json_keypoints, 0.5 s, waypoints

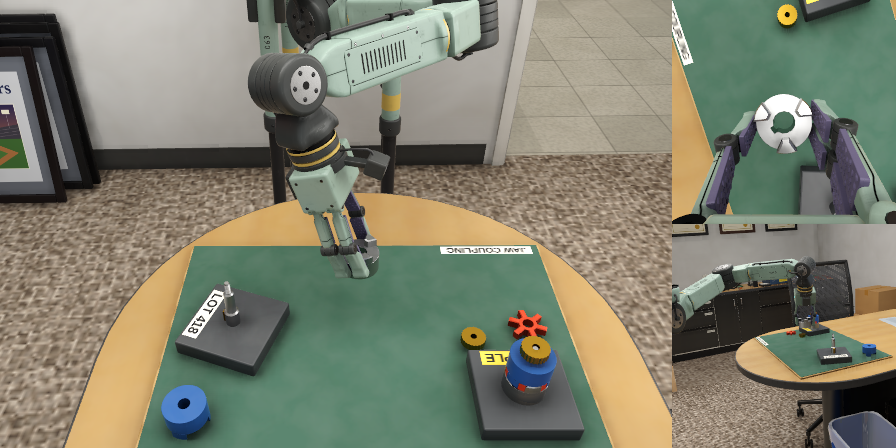R 777 103 136, 7 33 -94, 98 -22 0, 53. Base. Camera 1368 136 674, -76 -8 -64, -9 100 -1
{"arm": {"points": [768.9, 62.7, 248.5, 741.7, 110.7, 135.9, 813.1, 94.5, 135.5]}, "base": [0.0, 0.0, 0.000]}

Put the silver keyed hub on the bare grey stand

{"arm": {"points": [830.8, -51.3, 277.2, 786.8, -25.4, 164.1, 845.1, -1.5, 164.4]}}
